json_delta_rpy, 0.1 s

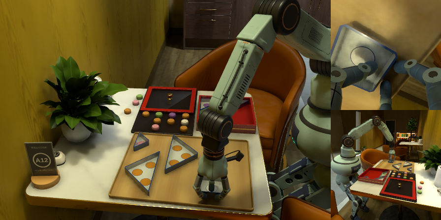R 296 449 777, 0 0 -100, -15 99 0, 28, tips 0 -22 147, 19 11 147, -19 11 147. Base. Camera 184 1243 1538, 26 -82 -50, -96 -29 -2

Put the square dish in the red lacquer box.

{"arm": {"grip": 0.18, "thumb": {"thumb_x": 0.0, "thumb_y": 2.7, "thumb_z": 0.0}, "index": {"index_x": -2.6, "index_y": -1.5, "index_z": 0.0}, "middle": {"middle_x": 1.7, "middle_y": -1.5, "middle_z": 0.0}}}
